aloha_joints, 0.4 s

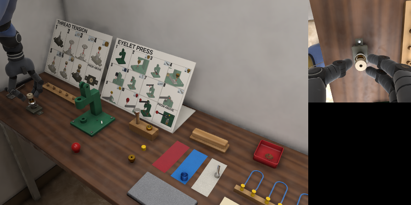R joints 128 -19 -124 105 -37 23 -139, 534 307 90, 1 0 -100, 99 -12 1, 29, tips 0 -27 176, 15 25 178, -15 25 178. Torso joints 633. Base. Camera 103 -750 763, 63 51 -58, 63 -78 0
[2.226, -0.333, -2.168, 1.825, -0.641, 0.407, -2.432, 0.19, 0.000, -0.027, 0.176, 0.015, 0.025, 0.178, -0.015, 0.025, 0.178, 0.633, 0.000, 0.000, 0.000]

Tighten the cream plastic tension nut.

[2.225, -0.333, -2.167, 1.825, -0.641, 0.407, -2.430, 0.12, 0.000, -0.021, 0.176, 0.015, 0.018, 0.178, -0.015, 0.019, 0.177, 0.633, 0.000, 0.000, 0.000]
